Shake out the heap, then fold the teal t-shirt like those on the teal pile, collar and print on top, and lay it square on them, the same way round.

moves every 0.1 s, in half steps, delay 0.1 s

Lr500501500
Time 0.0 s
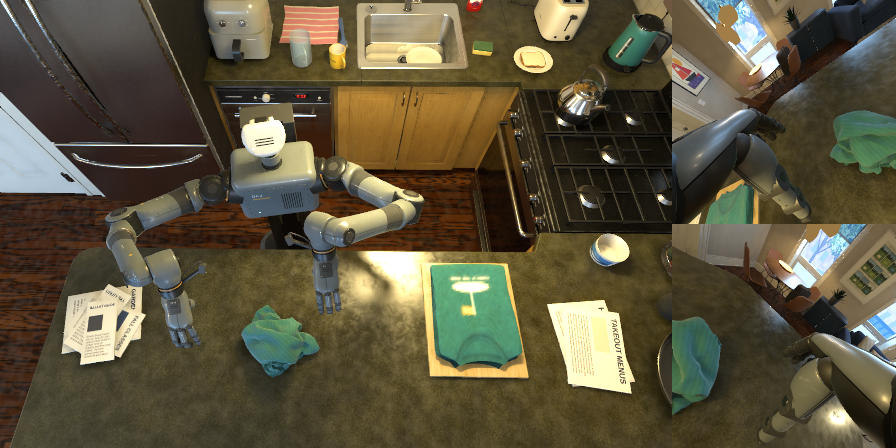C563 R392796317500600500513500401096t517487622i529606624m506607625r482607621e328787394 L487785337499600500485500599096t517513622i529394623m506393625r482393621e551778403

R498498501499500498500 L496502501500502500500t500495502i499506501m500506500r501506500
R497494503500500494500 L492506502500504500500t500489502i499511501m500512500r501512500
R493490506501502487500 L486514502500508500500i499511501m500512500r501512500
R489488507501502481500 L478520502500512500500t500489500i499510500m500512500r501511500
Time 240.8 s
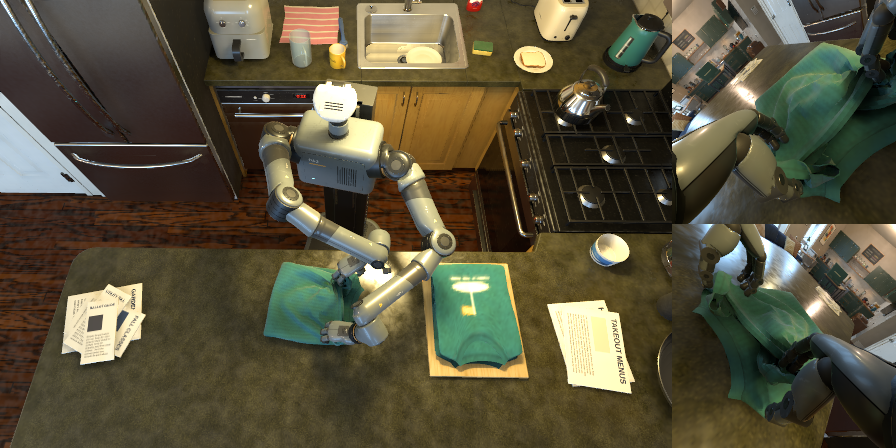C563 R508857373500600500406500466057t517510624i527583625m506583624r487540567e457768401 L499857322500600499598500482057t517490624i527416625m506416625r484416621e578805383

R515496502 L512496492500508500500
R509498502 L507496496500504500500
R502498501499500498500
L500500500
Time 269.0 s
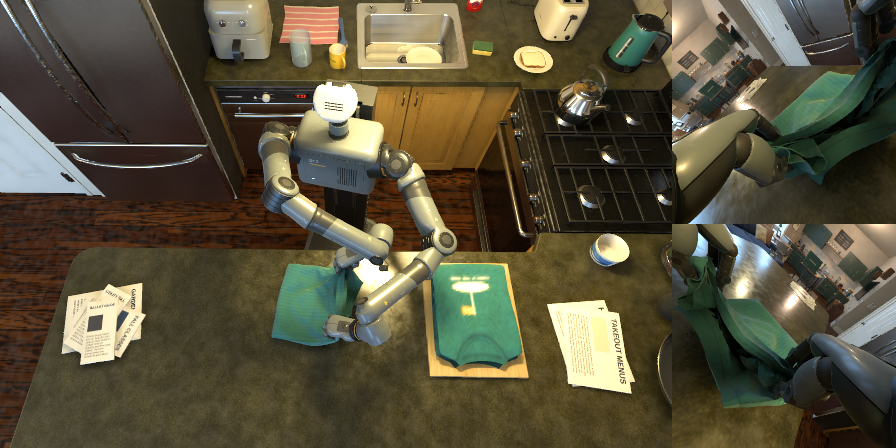C563 R503840374496600499401496485002t517539623i525561624m506554625r486542557e455759403 L496841323493600502597507475001t518459622i525441625m506442625r487448622e578801381

R492488500 L492486502
R496492501501500502500 L496494501
L498498501
hold
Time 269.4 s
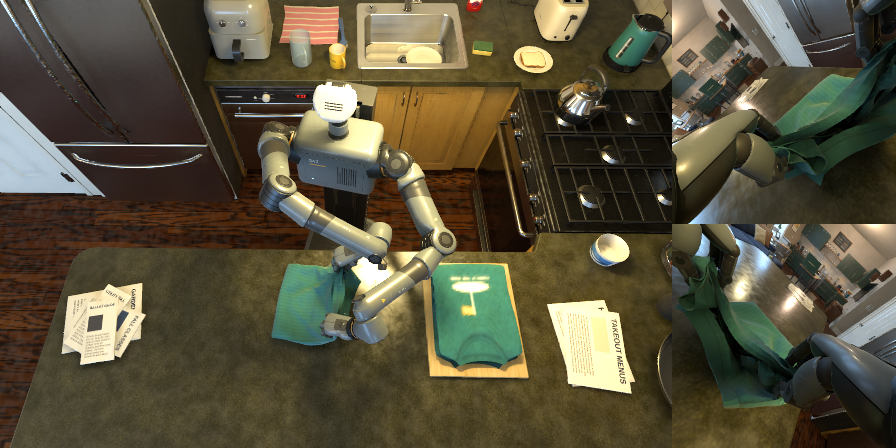C563 R502837374495600499401495485002t517539623i525561624m506554625r486542557e453757404 L495839323494600502597507476001t518459622i525441625m506442625r487448622e577800380

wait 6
R498498501 L500496500
R498490501e500490500 L500488500e502484499
R500478500e500478500 L500476500e502472499
R501464502e500466500 L500464500e500464500
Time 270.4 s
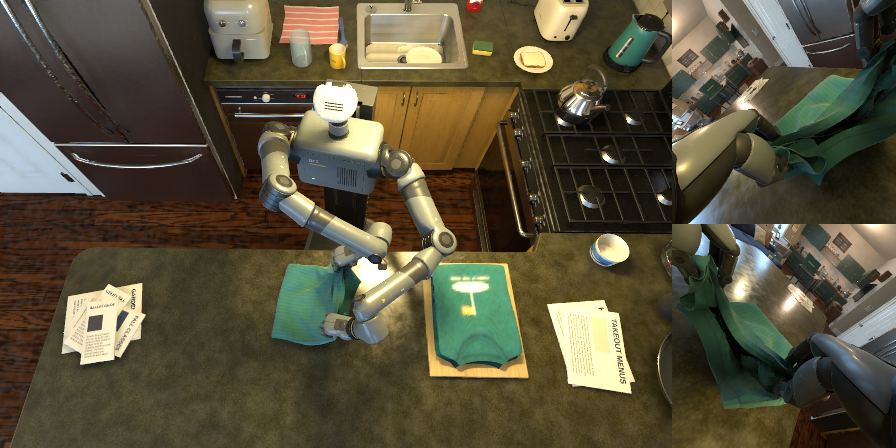C563 R502836374495600500401495484002t517539623i525561624m506554625r486542557e453756404 L495838323493600502597507476001t518459622i525441625m506442625r487448622e577799380

R501454502e500458500 L499456502e500460500
R500448500e498454501 L499448502e500454500
R500450500e498454501 L501450502499500498500e500454500
R500454500e500456500 L500454500e500456500
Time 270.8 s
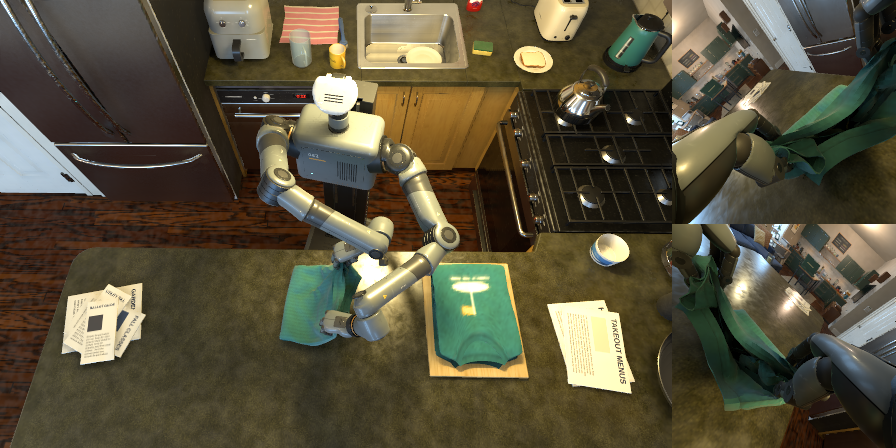C563 R502827374495600500401495484002t517539623i525561624m506554625r486542557e453747404 L495828323493600502597507476001t518459622i525441625m506442625r487448622e577790380

R500458500e500458500 L500458500e500458500
R501460502e500458500 L500458500e500458500
R501458502e500456500 L500456500e500458500
R500458500e500458500 L500458500e500458500
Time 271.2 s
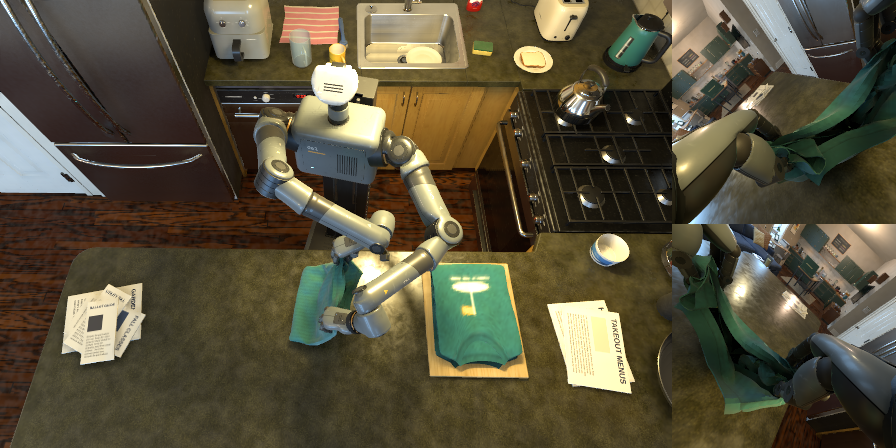C563 R502817374495600500401495485002t517539623i525561624m506554625r486542557e453738404 L495818323494600502597506476001t518459622i525441625m506442625r487448622e577780380

R498458501e500458500 L500458500e500458500
R499458502e500458500 L500458500e502458499
R500458500e500460500 L500458500e502460499
R500462500e500464500 L501462502e500464500
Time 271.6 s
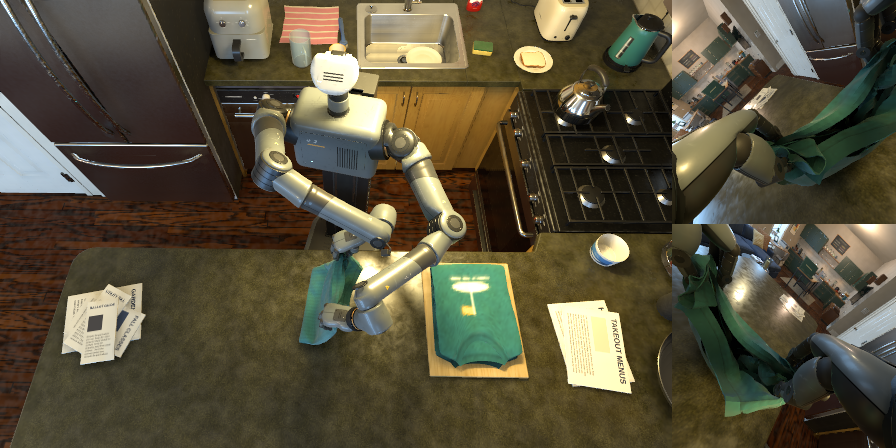C563 R502808374495600500401495485002t517539623i525561624m506554625r486542557e453728404 L495809323494600502597506476001t518459622i525441625m506442625r487448622e577771380

R500466500e502464499 L499466502e501464502
R501474502e503468497 L498474501e501466502
R501486502e501482498 L500486500e501478502
Re500494500
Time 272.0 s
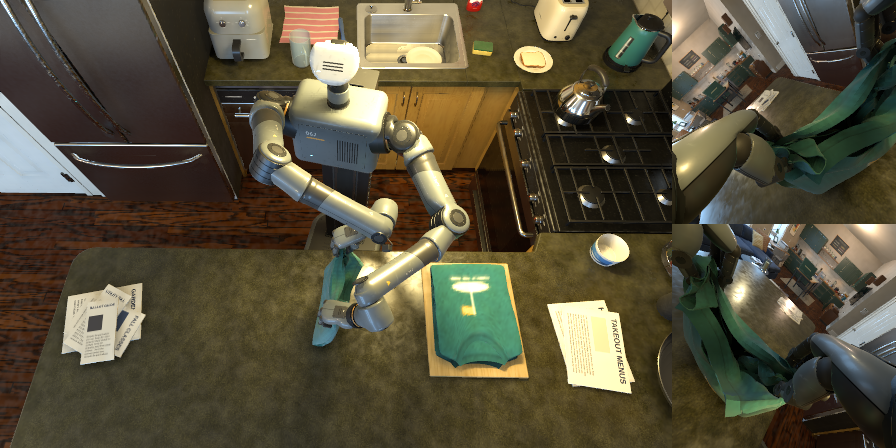C563 R502800374495600500401495485002t517539623i525561624m506554625r486542557e453720404 L495802323494600502597506476001t518459622i525441625m506442625r487448622e577763380

hold
hold
hold
hold
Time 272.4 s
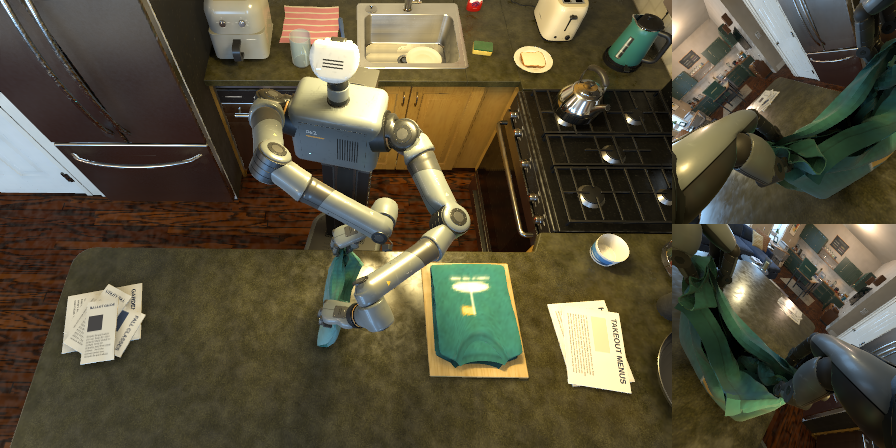C563 R502800374495600500401495485002t517539623i525561624m506554625r486542557e454720404 L495802323494600502597506476001t518459622i525441625m506442625r487448622e577762380

hold
hold
Lt505466481
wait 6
R500490500 L498490501
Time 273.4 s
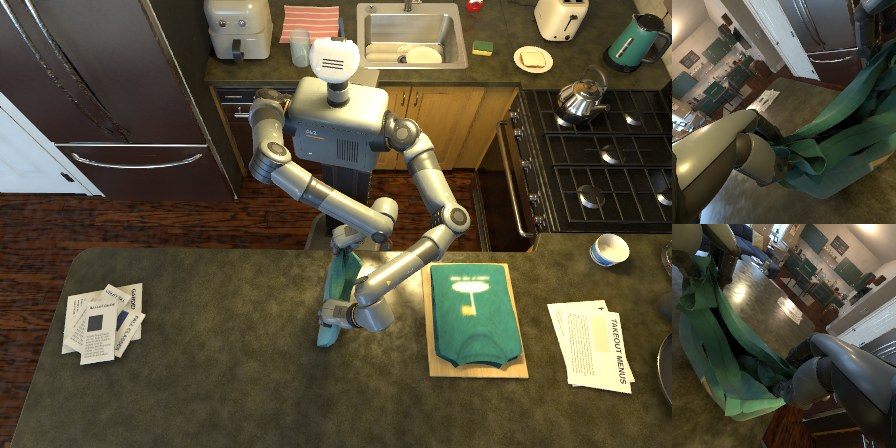C563 R502800374495600500401495485002t517539623i525561624m506554625r486542557e454720404 L495801323494600502597506476001t518459622i525441625m506442625r487448622e577762380

R501480502e502480508 L496478501
R501468504e506464515 L494464502
R499460504e502466514 L494454502
R499452504e495468514 L494446502
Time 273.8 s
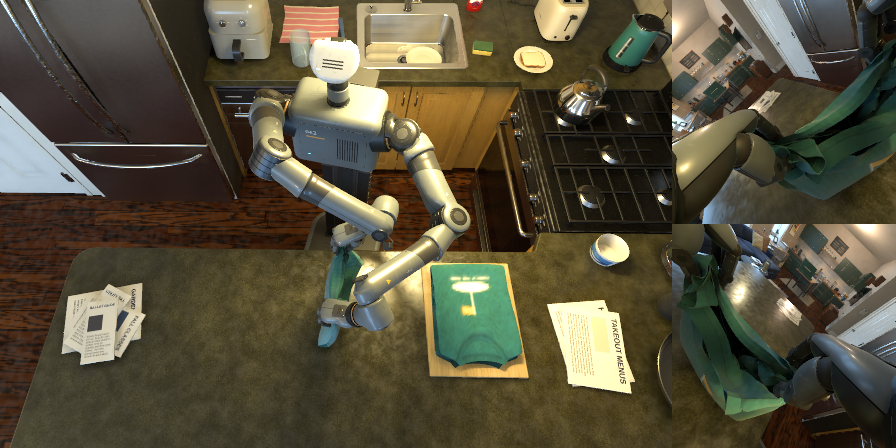C563 R502796374495600500401495484002t517539623i525561624m506554625r486542557e454716405 L494797323494600502597506476001t518459622i525441625m506442625r487448622e577760380

R502450506500502500500e498464517 L496444501
R502454506e506460521 L498450501
R499458504e506460523 L500456500
R499466504500494500500e502464522 L502464501500494500500
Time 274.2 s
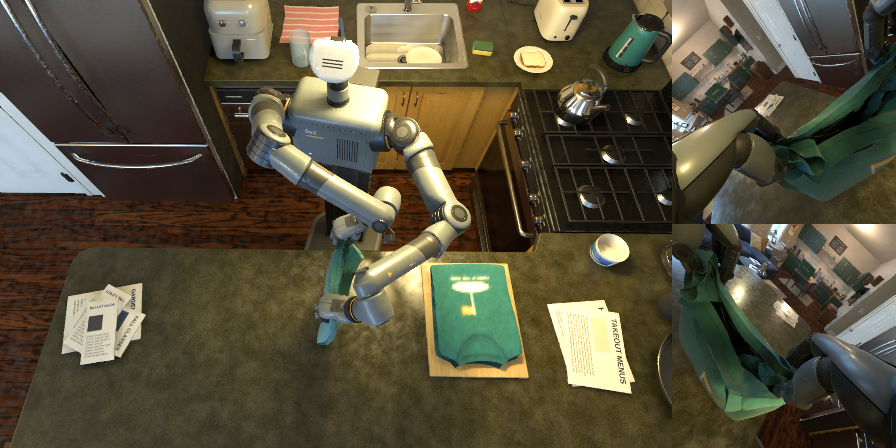C563 R502786375495600499401495485002t517539623i525561624m506554625r486542557e454708409 L493786323494600502597506476001t518459622i525441625m506442625r487448622e575755379

R497472505500486500500e498468521 L505470503500486500500
R495472505500484500500 L512474505500482500500
R493474506500482500500 L519474507500480500500
R493476506500482500500 L525476508500478500500
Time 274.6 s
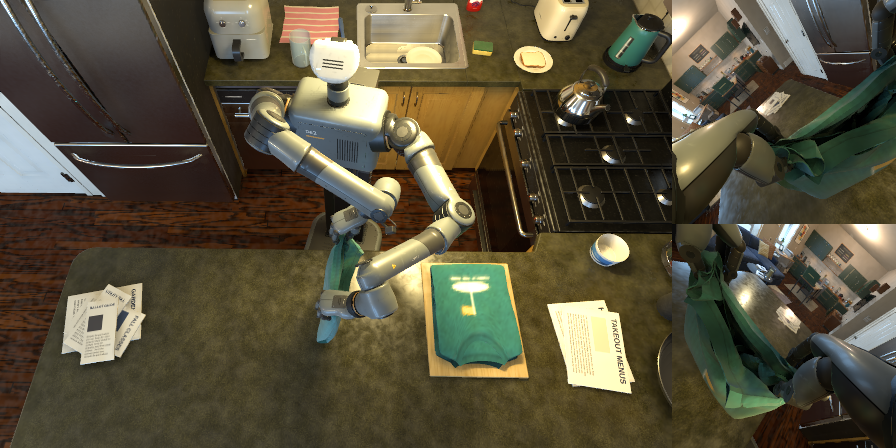C563 R501779376495600499403495477002t517539623i525561624m506554625r486542557e453700414 L495779324494600501599506484001t517459622i525441625m506442625r487448622e578753379

R491478506500482500500 L529478509500478500500
R491480505501482502500 L534480510500480500500
R489482505501480502500 L539482512500480500500
R489482505500480500500 L541484512500478500500
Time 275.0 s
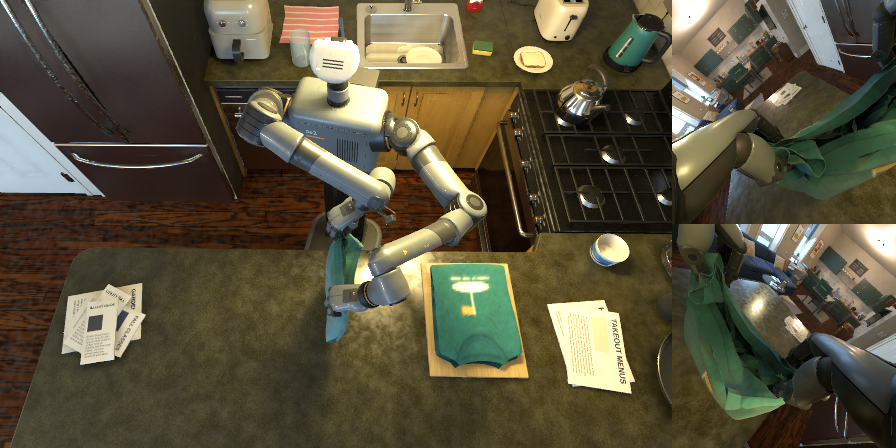C563 R500774377495600498407495464002t518539623i525561624m506554625r486542557e449696416 L501774325495600500600505501001t517459622i525442625m506442625r487448622e587751384

R489484505500482500500 L541484512500478500500
R489486505500482500500 L541484512500480500500
R491486505500482500500 L541488514502480499500
R490486503500482500500 L539488512502480499500
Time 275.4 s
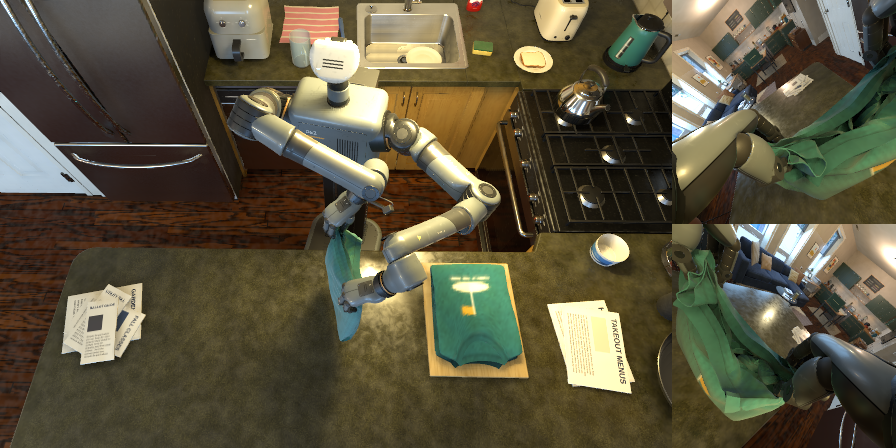C563 R497771378495600497413495450001t518539623i525561624m506554625r486542557e444694419 L510771328495600499598505517001t517459622i525442625m506442625r487448622e596748391

R492490502500482500500 L534490511500480500500e535474538
R494492500500482500500 L530492513500478500500e533474539
R494492500500482500500 L528492513501478502500
R494492500500484500500 L528492513501480502500
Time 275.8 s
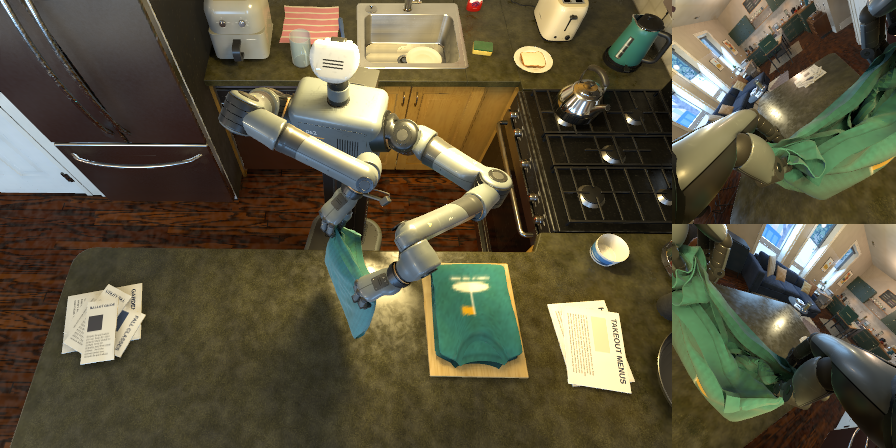C563 R496769378496600497421495439001t518539623i525561624m506553625r486542557e439692420 L518769330495600498594505533001t516459622i524442625m506442625r487448622e604743399

R496492499500484500500t504537479 L526494514500480500500
R496492499500484500500 L525494514500478500500
R495494497500484500500 L525492516500478500500
R495494495500484500500 L526494518502480499500r500502499
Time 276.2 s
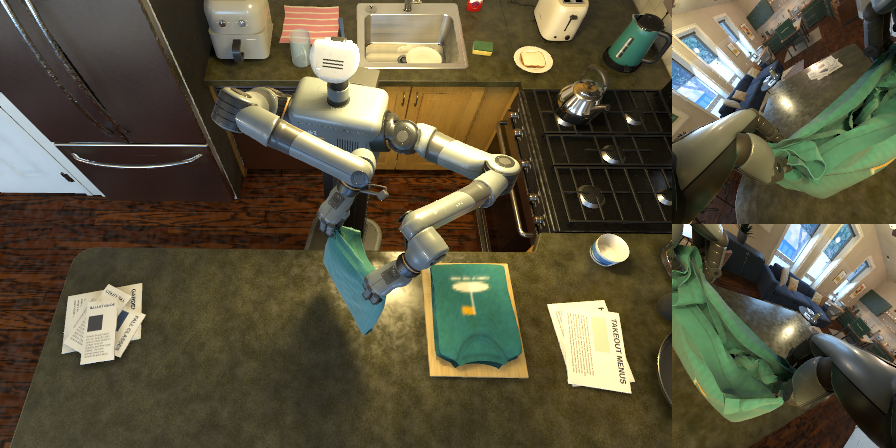C563 R495767378496600496429494429001t519539623i525561624m506553625r486542557e434691422 L524767333495600497588506548001t516459622i524442625m506442625r487448622e610738407

R495494495500484500500 L524494518502480499500
R497494495500484500500 L524494518500478500500
R497494495500484500500 L524494520500478500500
R498496492500484500500 L524496520500478500500
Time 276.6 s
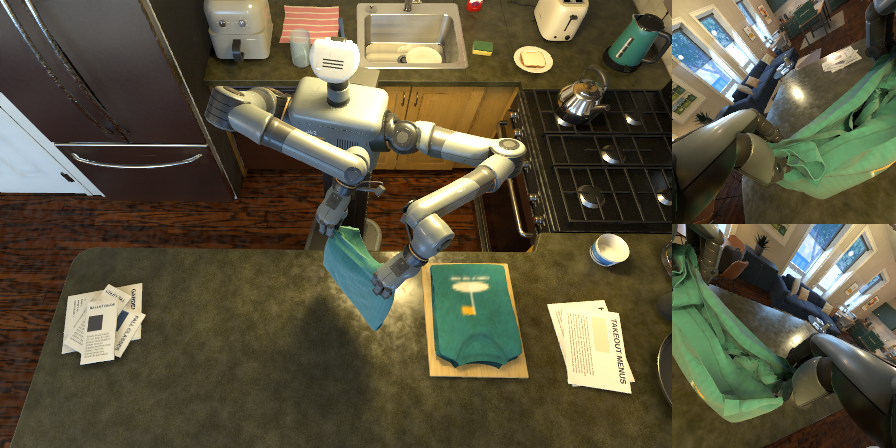C563 R494766377496600496439494421001t519539623i525561624m506553625r486542557e430691423 L530766337495600497579506561001t516459622i524442625m506442625r487448621e613731416

R498496492500484500500 L522496521500480500500
R498496492500484500500 L522496521500480500500
R497496490500484500500 L522498521500480500500
R498498492500486500500 L518500520500480500500
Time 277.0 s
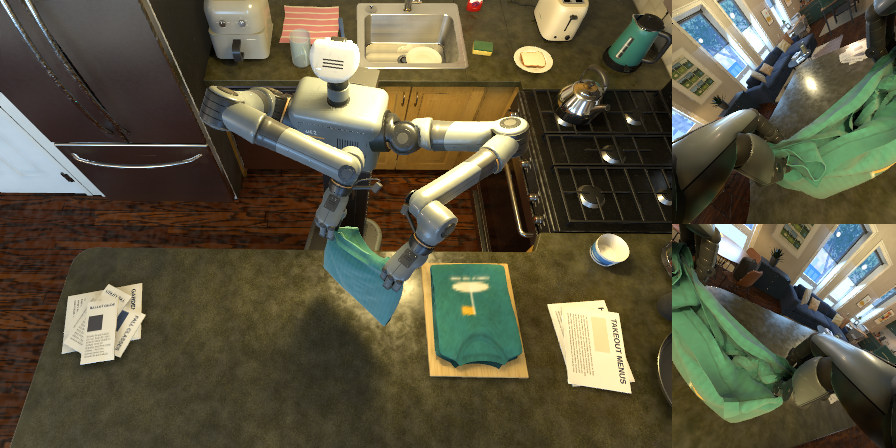C563 R493765375497600495449494414001t519539623i525561624m506553625r486542557e426691424 L535765341496600496568506573001t515459622i524442625m506442625r487447621e614722427

R500498492499488498500 L515500519502482499500
R500498494499492498500 L512498515502488499500
R499500496500494500500 L509498510500492500500
R499500498
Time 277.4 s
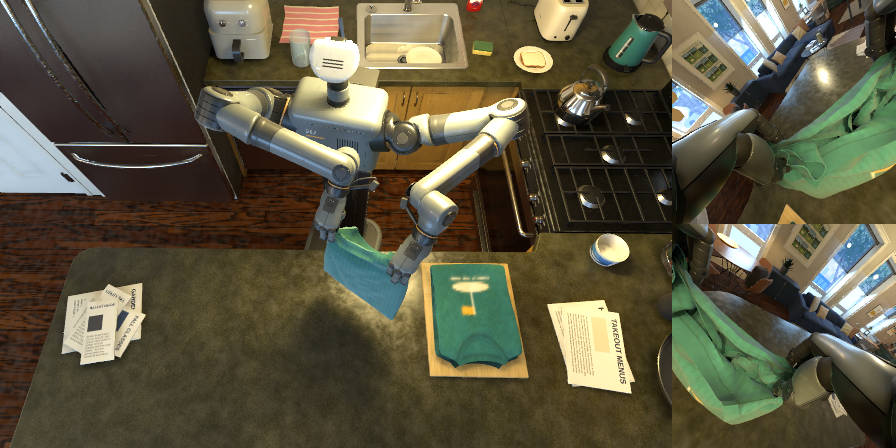C563 R493765373498600495457494410001t520539623i525561624m506553625r486542557e424692424 L539765345496600496558505581001t515459622i524442625m506442625r487447622e613715435

hold
hold
R500500500
hold
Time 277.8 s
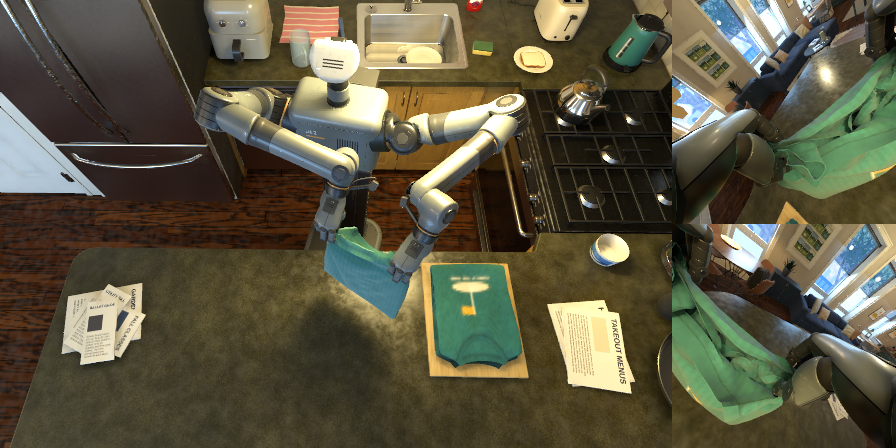C563 R493765373498600495458494409001t520539623i525561624m506553625r486542557e423692424 L539765346496600496557506582001t515459622i524442625m506442625r487447622e613714436

hold
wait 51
B500500501
B500500504
B500500510
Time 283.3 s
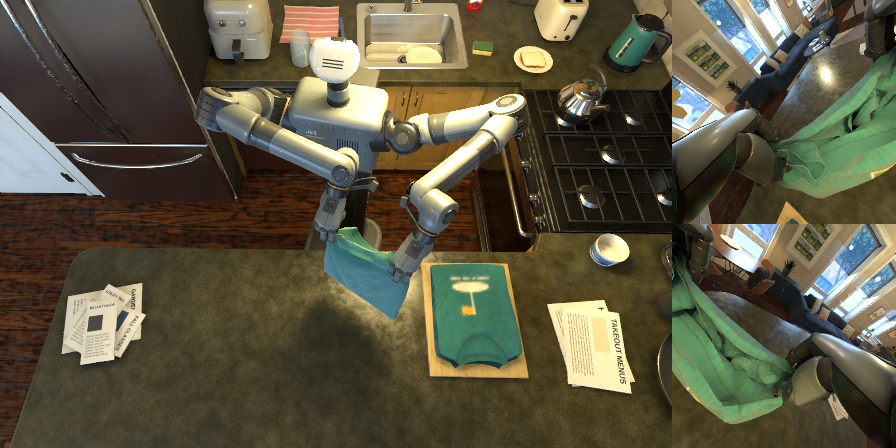C563 R493765372498600495458494409001t520540623i525561624m506553625r486542557e423692424 L539765346496600496557505582001t515459622i524442625m506442625r487447622e613714436

B500500517
B500500524
L504500501 B500500530
B500500534
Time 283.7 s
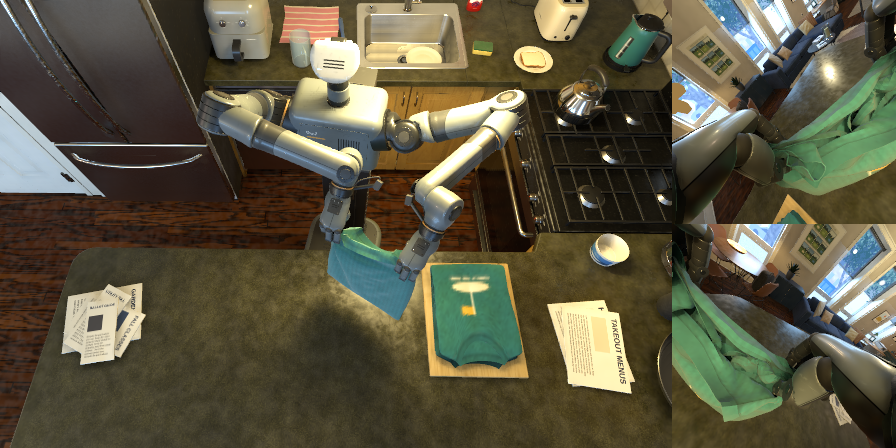C563 R498765372498600495462494408000t520540623i525561624m506552625r486542557e426692420 L545765347497600496553505585001t515459622i524442625m506442625r487447622e615714442

R502498501 B500500539
Rt503537479 L501498502 B500500544
B500500550
R501500502500498500500 B500500554
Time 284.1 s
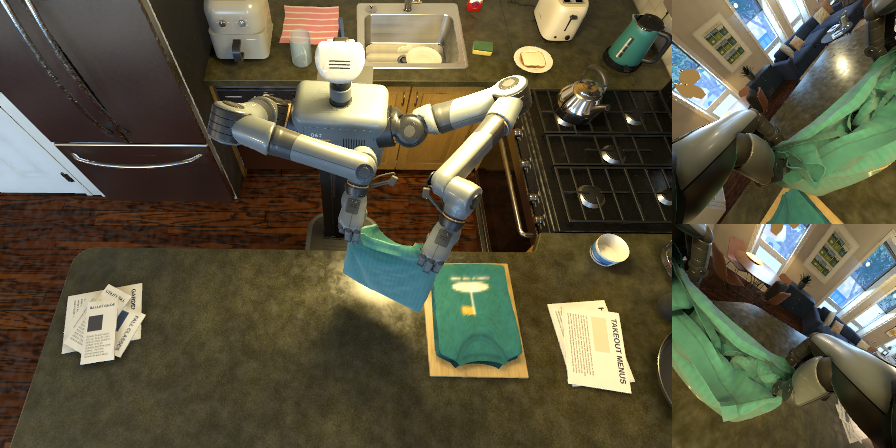C563 R511765373499600495473494404000t520540623i525561624m506552625r486542557e434692412 L561765354497600495542505590001t515459622i524442625m506442625r487447622e619714456

B500500559
B500500563
B500500567
L501498502 B500500571
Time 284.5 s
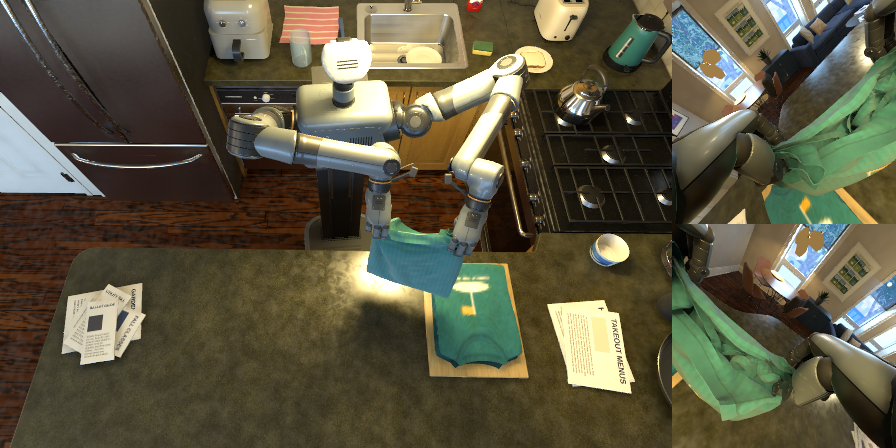C563 R530765376500600494492494401000t520540623i525561624m506552625r486542557e447692401 L582765366498600495526505596001t515459622i524442625m506442625r487447622e621714477

R501498502 B500500573
L501500502500498500500 B500500577
Lt508466481 B500500579
B500500582
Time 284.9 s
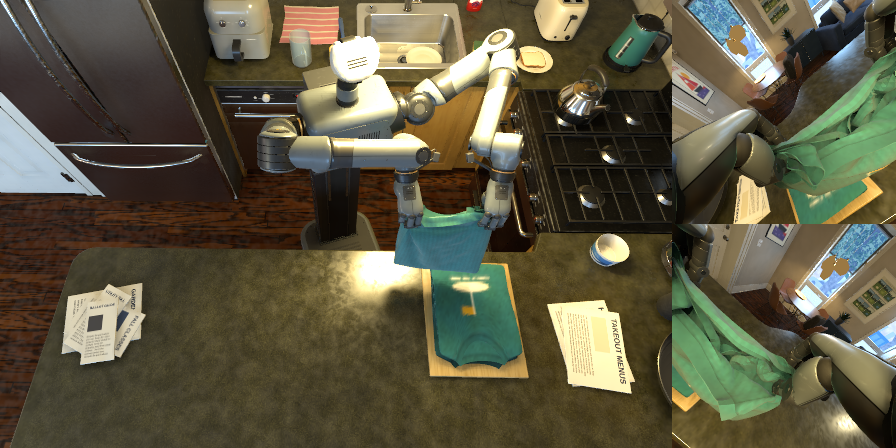C563 R552765385501600494514494401000t521540623i525561624m506552625r486542557e466692391 L606765387499600495503505600000t514459622i524443625m506442625r487447622e619714503

L499498502 B500500584
B500500585
Lr500503499 B500500585
Lm500515493 B500500584
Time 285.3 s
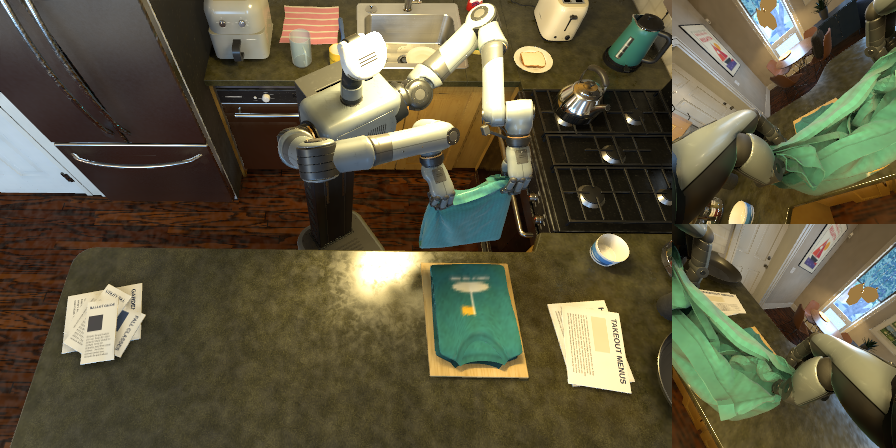C563 R575765401502600495538494408000t521540623i525561624m506552625r486542557e489692385 L626765416501600495478505597000t514459622i524443625m506442625r487447622e609714532

R498500501 B500500585
B500500585
Li498524489 B500500584
B500500582
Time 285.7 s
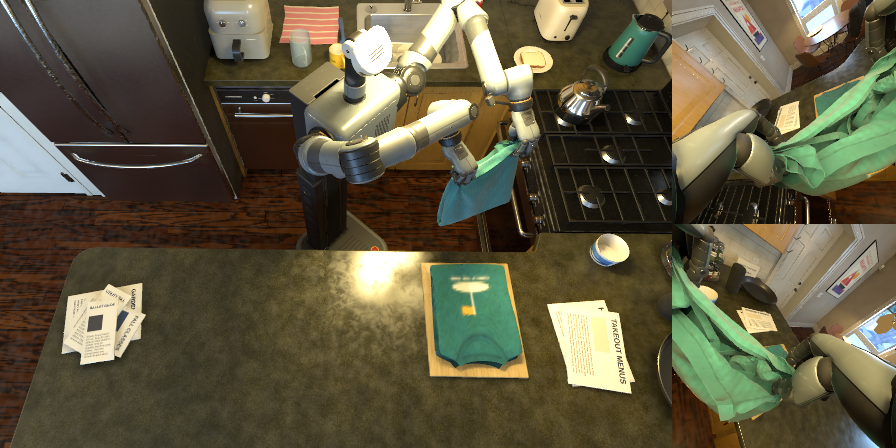C563 R593765423503600496561494421000t522540623i525561624m506551625r486542557e514692385 L638765450502600495454505589000t513459622i524443625m506441626r487447622e592714558

B500500581
Lt509465481r500504499 B500500578
Li498524488 B500500575
B500500572
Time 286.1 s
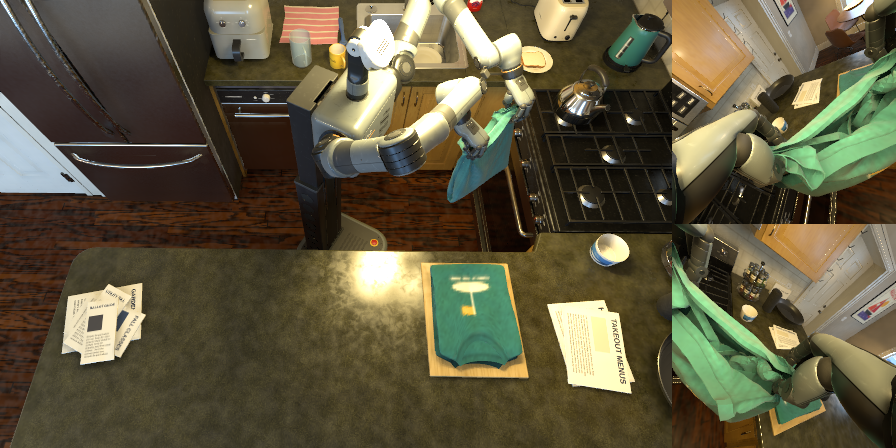C563 R604765447504600496578494438000t522541623i525561624m506551625r486542557e537692391 L641765485503600495434505575000t513460622i524444625m506442626r487447622e570714578

Rt501536479 B500500568
Lr501509496 B500500565
B500500561
L499498498 B500500557
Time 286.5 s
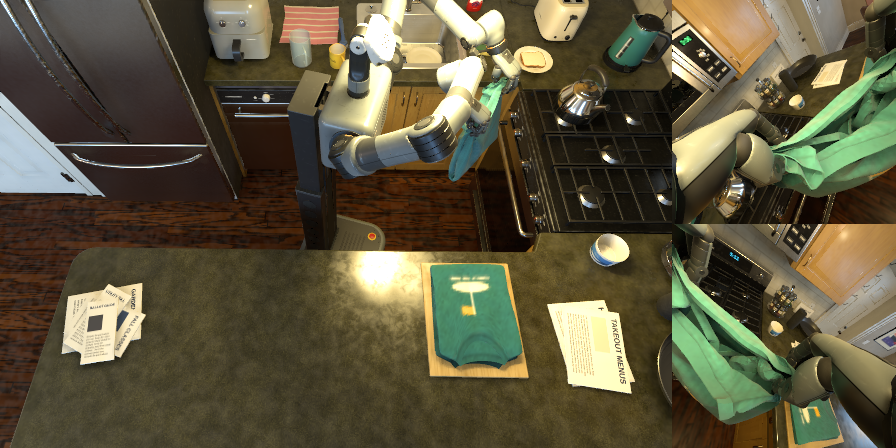C563 R609765469505600497589494456000t522541623i525561624m506551625r486542557e555692401 L637765514504600496419505559000t513460622i524444625m506442626r487448622e548714591

Lt509464480 B500500551
B500500546
R499498496 B500500541
B500500536
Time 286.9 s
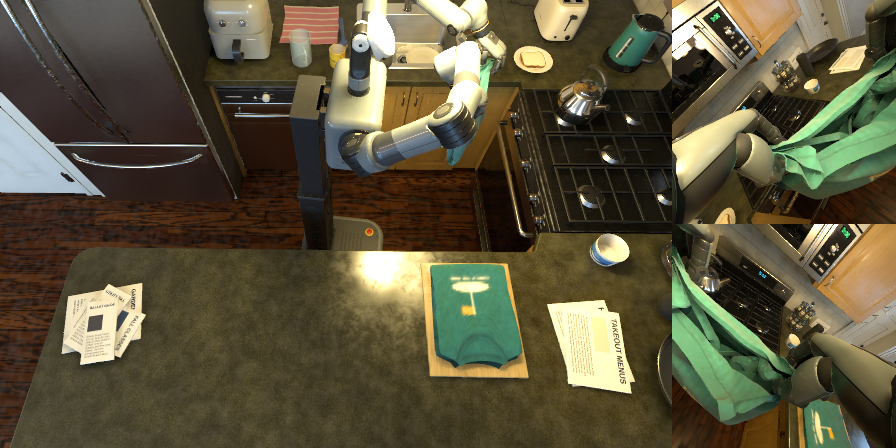C563 R609765487505600498595494471000t523541623i525562624m506551624r486542557e567692411 L630765536505600497411505545000t513460622i524444625m506442626r487450621e530714597

B500500530
R499500498 L499500498 B500500525
L501500498 B500500519
B500500513
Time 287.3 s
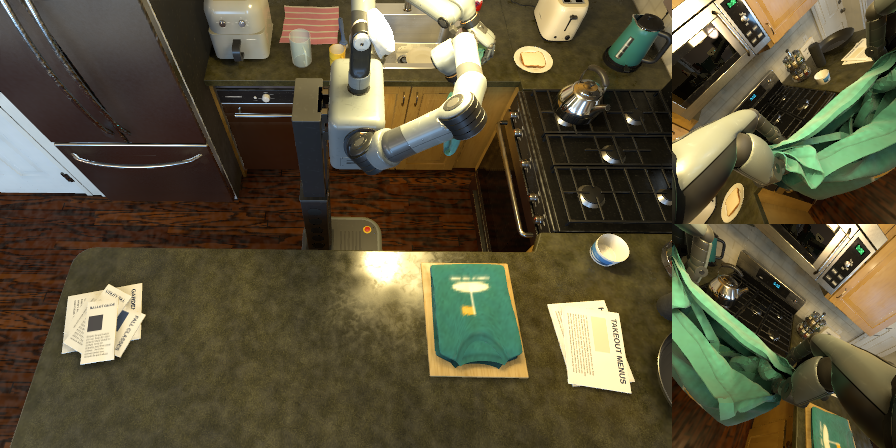C563 R608765497506600499598494480000t523541623i525562624m506551624r486542557e574692417 L624765548505600497407505536000t513460622i524444625m506442626r487450621e519714599

R501500498 L501498496 B500500507
B503500502
B513500500
B528500499
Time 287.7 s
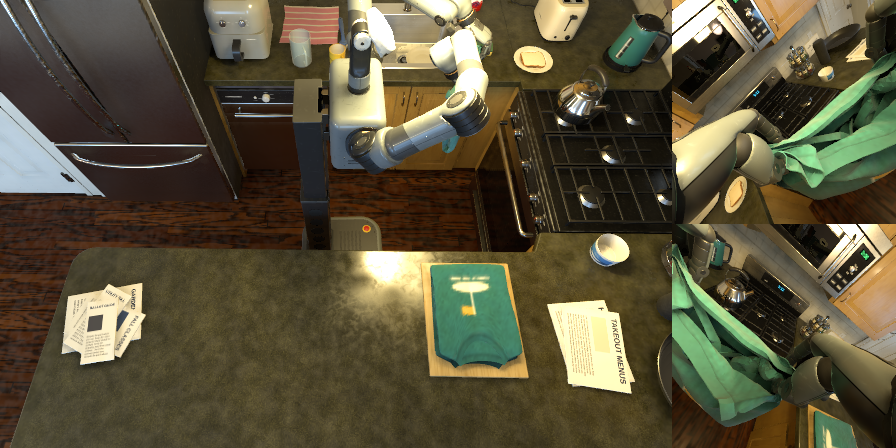C563 R608765500506600499598494483000t523541623i525562624m506551624r486542557e576692419 L622765551505600498406506534000t513460622i524444625m506442626r487450621e516714600

L511504501 B541500499
L519508503501502502500 B549500499
B553500499
B551500500
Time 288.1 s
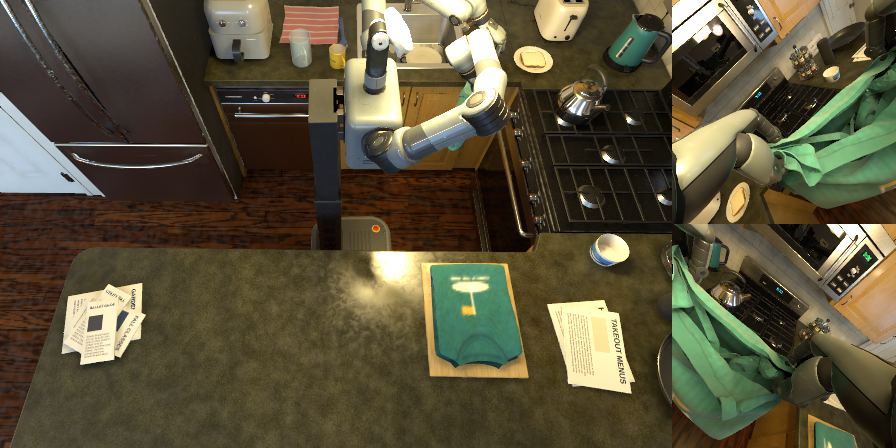C563 R623764500506600499598494483000t523541623i525562624m506551624r486542557e592692419 L638765551505600498406506534000t513460622i524444625m506442626r487450621e533714600

B543500500
R485494498 B530500500
B515500500
B504500498
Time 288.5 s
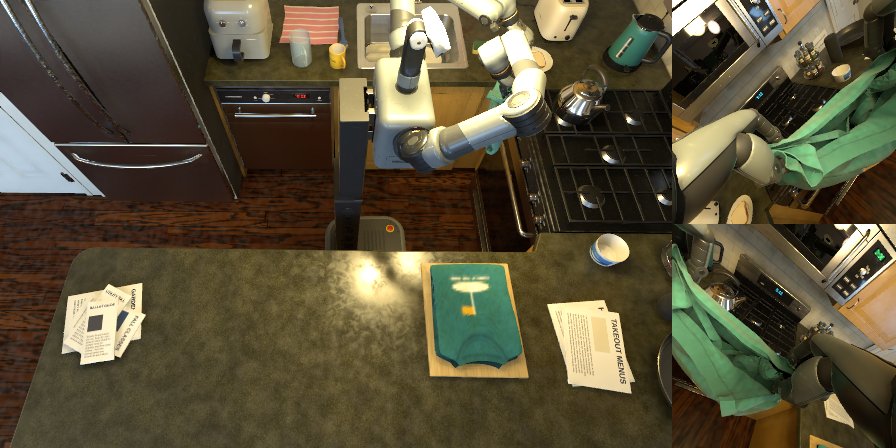C563 R645765500505600499598495482000t523541623i525562624m506551624r486542557e611692419 L660766551504600498406505535000t513460622i524444625m506442626r487450621e552714600

B499500492
B499500483
L501500498 B500500473
R509502495501502502500 L509502495 B500500465
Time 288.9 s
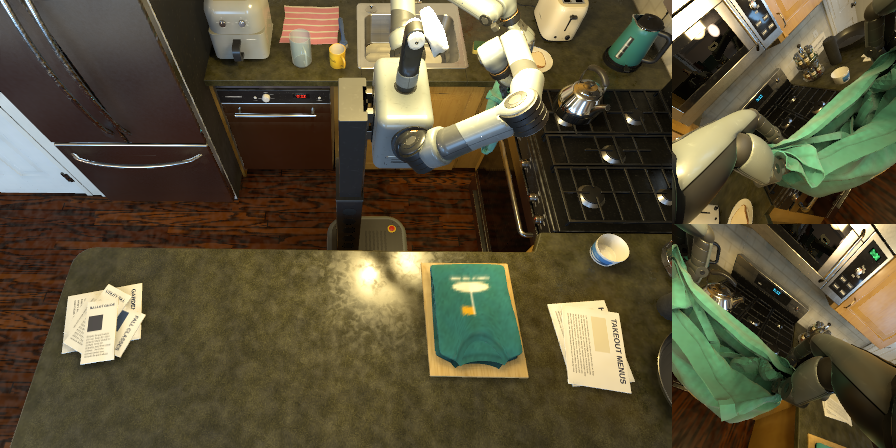C563 R643764498506600499598494480000t523541623i525562624m506551624r486542557e610692418 L659764549505600498407506537000t513460622i524444625m506442626r487450621e555714600

L509502494 B500500458
B500500453
R495498497 B500500447
B500500441
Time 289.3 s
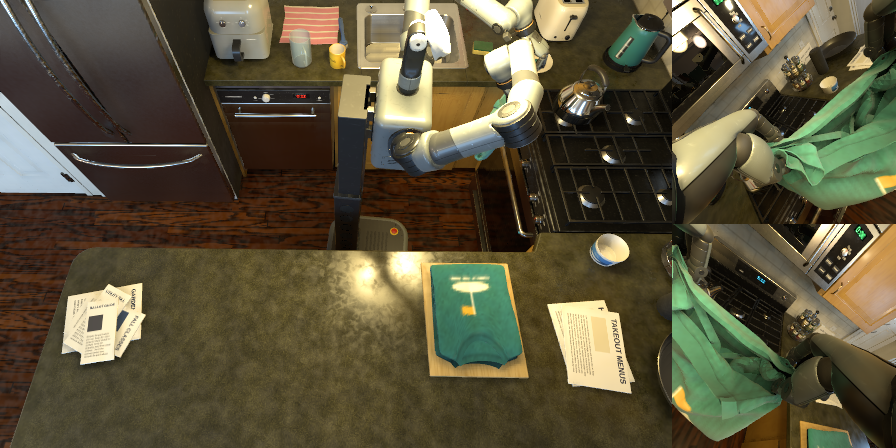C563 R646765484505600498594495468000t523541623i525562624m506551624r486542557e602692409 L668765532504600497412505548000t513460622i524444625m506442626r487450621e570715597

L498498499 B500500436
B500500431
B500500426
B500500422
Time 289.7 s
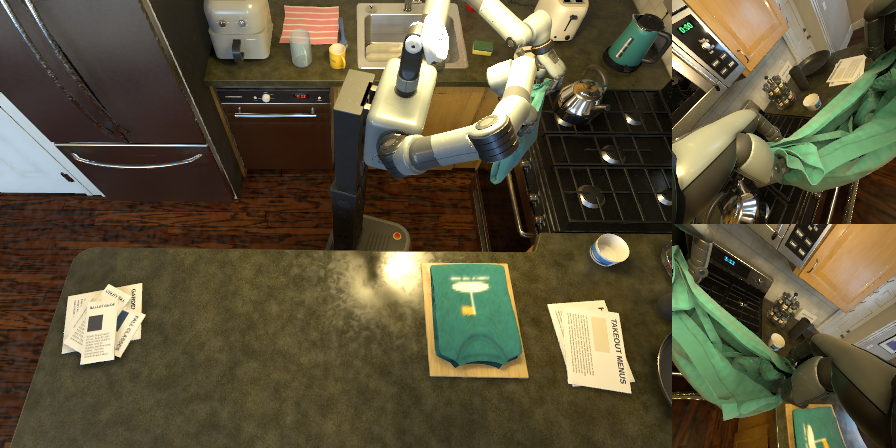C563 R644765463505600497587495450000t522541623i525562624m506551624r486542557e587692398 L675765507504600496423505564000t513460622i524444625m506442626r487451621e592715588

R497498497 B500500419
R495498497 B500500418
B500500417
L498498499 B500500418
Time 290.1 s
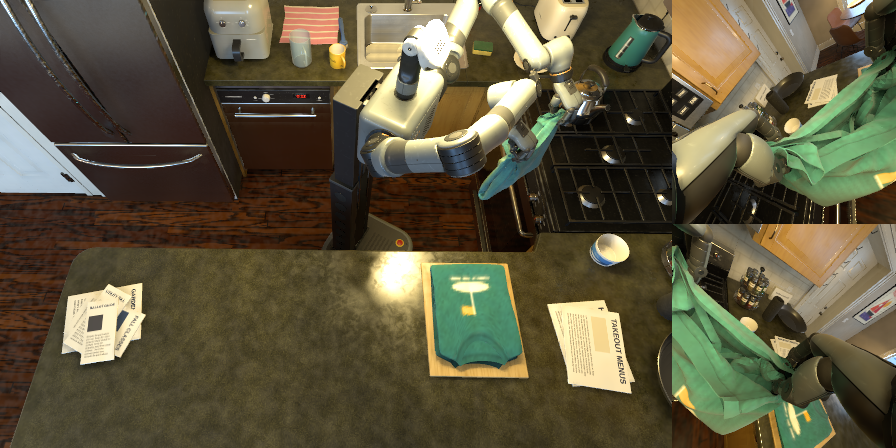C563 R637765438504600496572495431000t522541623i525562624m506551624r486542557e565692388 L678765472503600496441505580000t513460622i524444625m506442626r487451621e616715572

B500500419
B500500420
B500500421
B500500426
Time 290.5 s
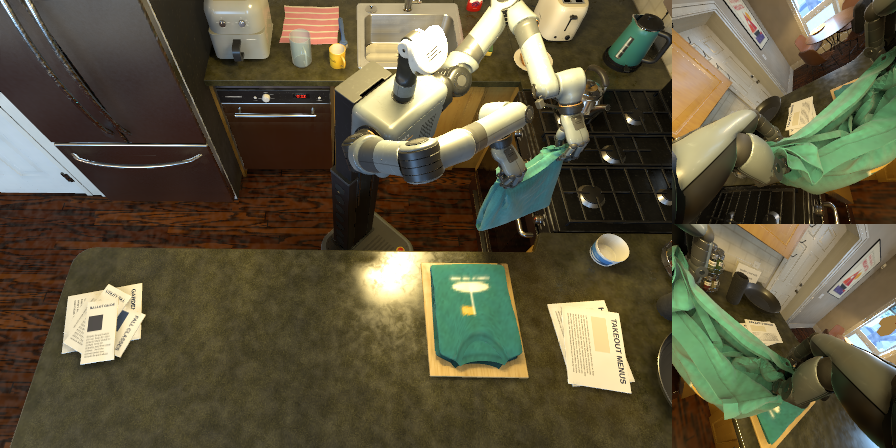C563 R623765414503600496553495415000t522541623i525562624m506551625r486542557e542692384 L671765438502600495463505593000t514460622i524444625m506442626r487452620e636715550

B500500430
B500500433
B500500439
B500500445
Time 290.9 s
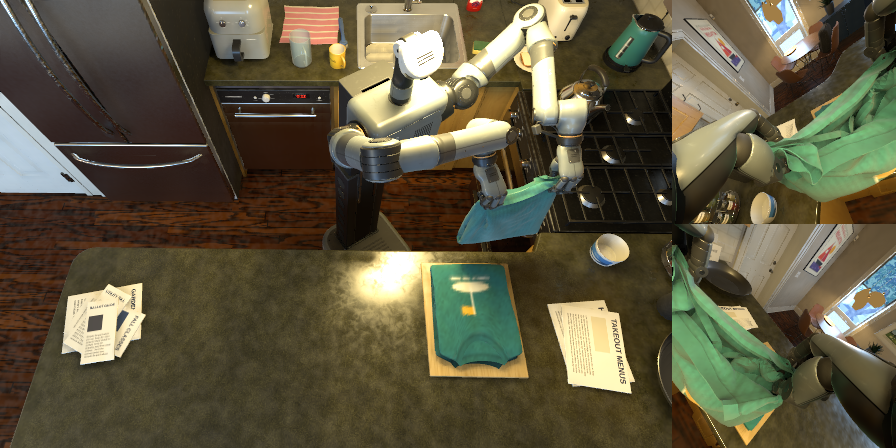C563 R606765397502600495533495406000t521541623i525562624m506551625r486542557e520692386 L658765410501600495484505599000t514460622i524444625m506442626r487453620e649715526

B500500452
L501500504 B500500458
R501498502 B500500466
L501498502 B500500473
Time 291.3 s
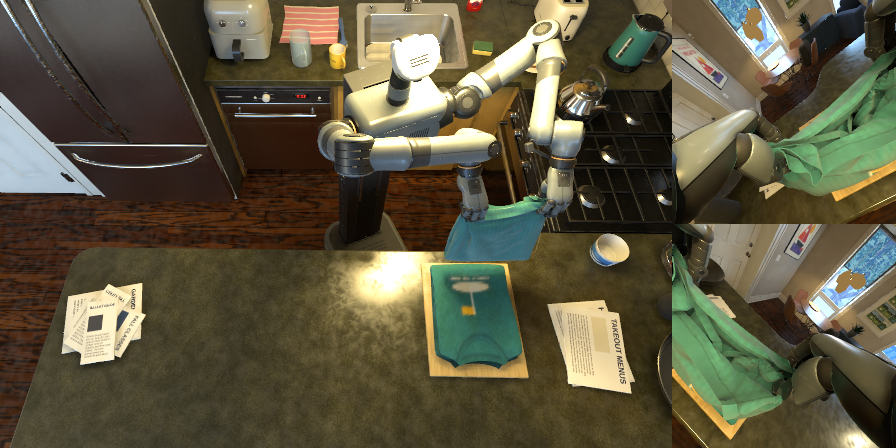C563 R593765388501600495518495402000t521541623i525562624m506551625r486542557e506692389 L646765392500600495499505600000t514460622i524444625m506442626r487453620e655715509

R501500504 B500500481
R503500503 L502498501 B500500489
L503500503
hold
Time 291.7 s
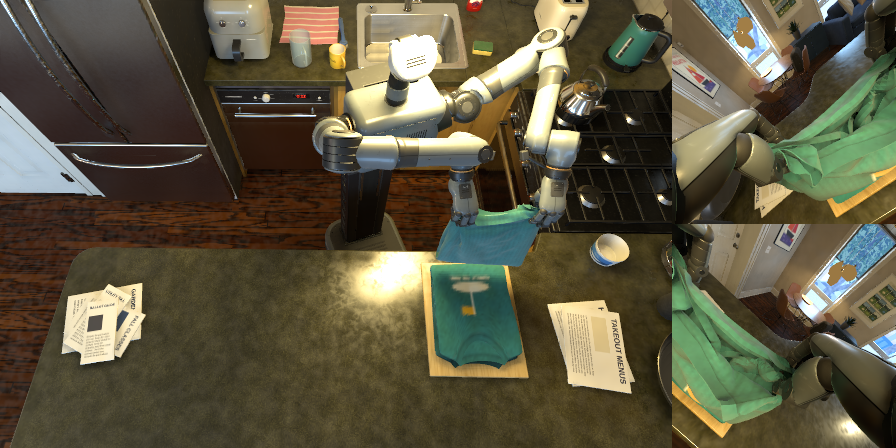C563 R587765385501600495512495401000t521541623i525562624m506551625r486542557e501692392 L640765385499600495505505600000t514460622i524444625m506442626r487453620e656715502

hold
hold
hold
hold
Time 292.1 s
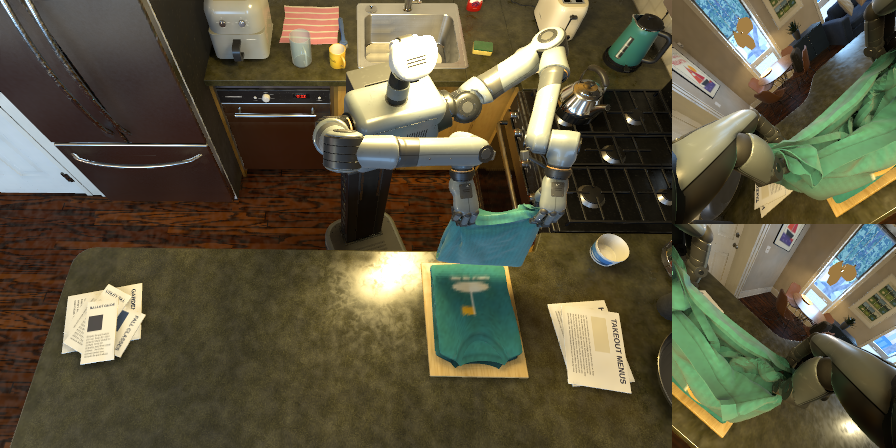C563 R587765385501600495512495401000t521541623i525562624m506551625r486542557e501692392 L641765386499600495505505600000t514460622i524444625m506442626r487453620e656714502

hold
hold
R500504500 L501504502502500499500
R500508500 L499510502
R500514500502502499500 L499514504504500501500
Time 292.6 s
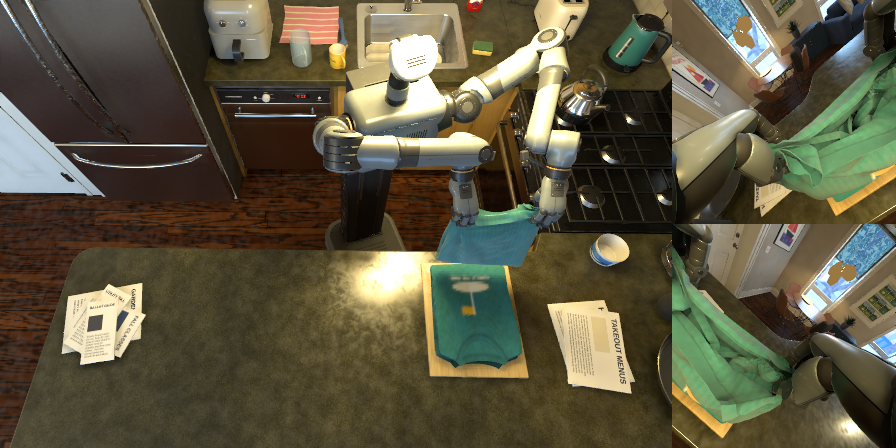C563 R587765385501600495512495401000t521541623i525562624m506551625r486542557e501693391 L641766386500600496505505600000t514460622i524444625m506442626r487453620e656715502

R498518501 L499520504506500500500
R499520498502502499500 L499524504508500500500
R499524498502502501500 L498528507510502499500
R500526500502502501500 L498528509510502497500
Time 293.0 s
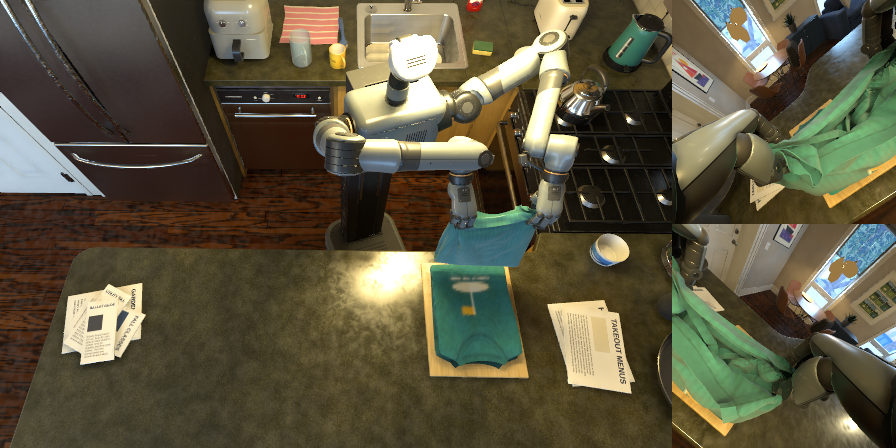C563 R587769385501600496510496401000t521541623i525562624m506551625r486542557e502694390 L641770387499600501505499600000t514460622i524444625m506442626r487453620e657716501

R500524500502502499500 L500530508510500497500
R500524500502502499500 L500530508510500499500
R498524501502504499500 L498528507508500500500
R498524499 L498528507510500499500
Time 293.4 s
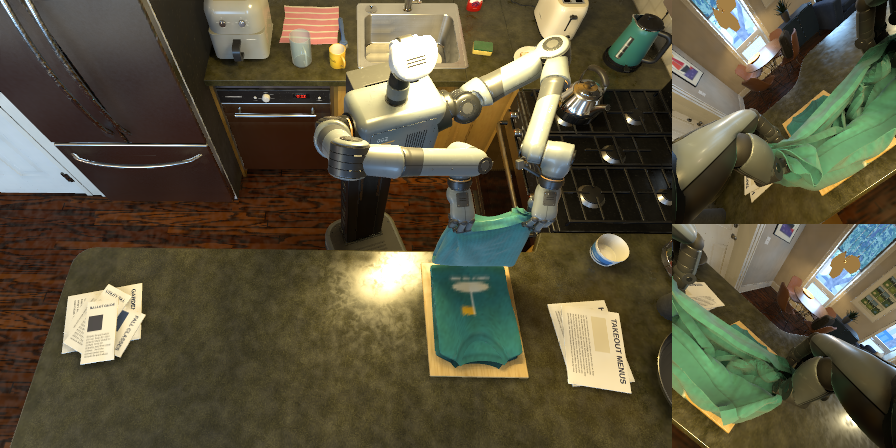C563 R587775385500600498509498400000t521541623i525562624m506551625r486542557e504696389 L641777389500600508506492600000t514460622i524444625m506442626r487453620e659718498

R499524498502502499500 L498528507510500499500
R500522500502502501500 L500526506508500500500
R500520500 L500522506506502500500
R500514500 L500516506506502498500
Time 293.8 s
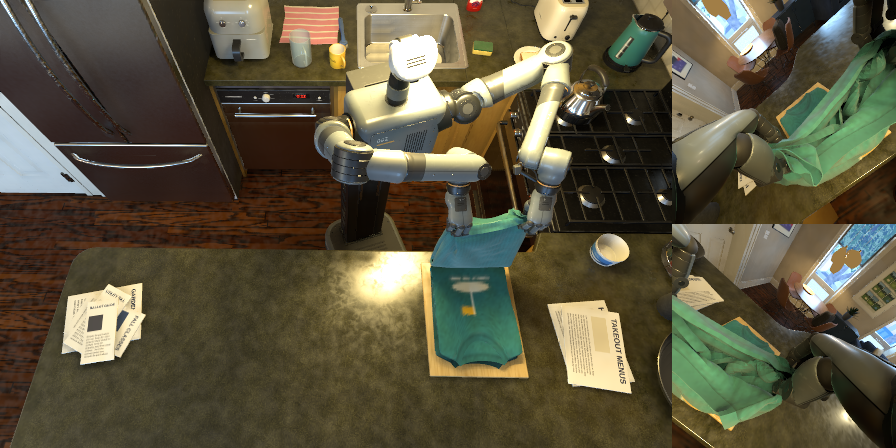C563 R587781384500600499507500400000t521541623i525562624m506551625r486542557e506698388 L640783391500599515506485599000t514460622i524444625m506442626r487453620e661722496

R500508500502502499500 L499510504504500499500
R498504501 L498506501
hold
L498498501t508464480
